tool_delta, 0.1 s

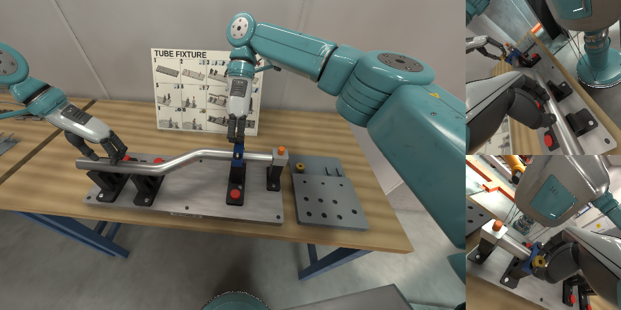R 17 309 350, -1 100 -1, -24 -1 -97, 19, tips 15 29 124, 21 65 125, 4 62 124. L -316 327 284, -17 99 1, -99 -17 2, 30, tips 15 -24 125, 24 -69 126, 6 -69 126. Base. Camera 1337, 0 75 67, 100 0 0

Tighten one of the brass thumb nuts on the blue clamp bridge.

R500499500501501500485t503522493i500486495m500493497 L500500505499500500503t500500500i500495501m500500500 B500500500
